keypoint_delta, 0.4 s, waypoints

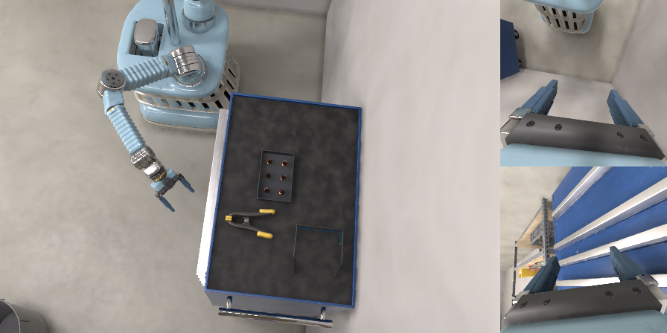R -190 1791 483, 58 62 -52, 67 0 74, 94. L 206 1561 1436, 0 100 0, 11 0 99, 94. Camera 1893, 4 94 33, 100 -4 0

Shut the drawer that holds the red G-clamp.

done
